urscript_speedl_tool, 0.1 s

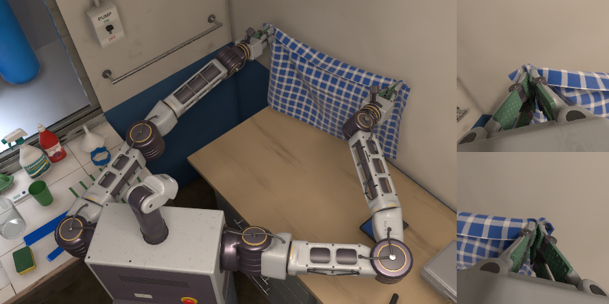R 446 1097 1084, 64 16 75, 76 0 -65, 3. L 60 1089 1407, 64 15 75, 77 -15 -62, 3. Camera 1552, -6 78 62, 100 8 0

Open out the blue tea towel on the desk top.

speedl(in_tool([-0.179, -0.004, 0.003, 0.00, -0.29, 0.00]), a=5) # right
rq_move(246) # right
speedl(in_tool([-0.186, -0.030, -0.013, 0.09, -0.28, 0.03]), a=5) # left
rq_move(242) # left
